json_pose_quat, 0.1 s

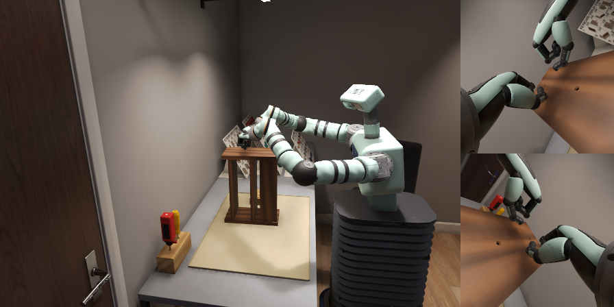R 621 6 369, 29 16 -94, 81 48 33, 0, tips 29 46 90, 17 35 53, 4 34 54. L 621 95 368, 29 -16 -94, -83 46 -33, 0, tips 28 -50 89, 17 -35 53, 5 -33 53. Base. Camera 356 1521 821, 21 -93 -31, -98 -21 -4
{"right": {"position": [0.621, 0.006, 0.369], "rotation": [0.087, 0.487, 0.857, 0.144], "gripper": 0.000, "thumb": [0.029, 0.046, 0.090], "index": [0.017, 0.035, 0.053], "middle": [0.004, 0.034, 0.054]}, "left": {"position": [0.621, 0.095, 0.368], "rotation": [0.088, -0.501, 0.849, -0.144], "gripper": 0.000, "thumb": [0.028, -0.050, 0.089], "index": [0.017, -0.035, 0.053], "middle": [0.005, -0.033, 0.053]}, "base": [0.000, 0.000, 0.000]}

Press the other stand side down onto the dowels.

{"right": {"position": [0.580, 0.007, 0.365], "rotation": [0.082, 0.487, 0.858, 0.141], "thumb": [0.028, 0.053, 0.086], "index": [0.017, 0.036, 0.054]}, "left": {"position": [0.581, 0.095, 0.365], "rotation": [0.083, -0.501, 0.850, -0.141], "thumb": [0.029, -0.055, 0.086], "index": [0.017, -0.035, 0.054], "middle": [0.005, -0.034, 0.053]}}
